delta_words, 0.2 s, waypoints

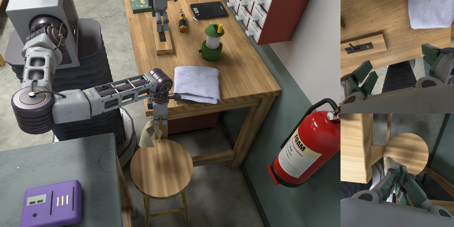R -35 867 631, 0 100 -1, 5 -1 -100, 3. L -43 658 1031, 0 100 0, 21 0 -98, 112. Camera 1798, 1 79 61, 100 -1 0

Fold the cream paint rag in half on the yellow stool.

R open 4 L right 0 tipaway 0
